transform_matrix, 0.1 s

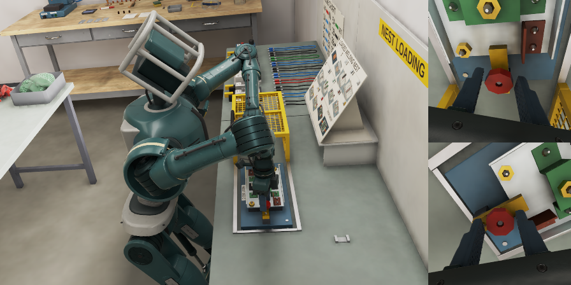R 333 -46 76, -1 0 -100, 22 97 0, 42. L 315 213 77, 8 21 -97, -97 25 -3, 41. Base. Camera 381 -1114 986, -15 84 -52, 99 11 -11
right matrix: -0.975 0.222 -0.007 0.333 0.222 0.975 0.005 -0.046 0.008 0.003 -1.000 0.076; gripper: 0.042
left matrix: -0.242 -0.967 0.085 0.315 -0.943 0.255 0.214 0.213 -0.228 -0.028 -0.973 0.077; gripper: 0.041
base: 0.000 0.000 0.000

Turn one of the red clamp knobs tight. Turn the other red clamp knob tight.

right matrix: -0.969 -0.248 -0.008 0.333 -0.248 0.969 0.002 -0.046 0.007 0.004 -1.000 0.075
left matrix: -0.146 -0.988 0.041 0.315 -0.982 0.150 0.111 0.215 -0.116 -0.024 -0.993 0.077
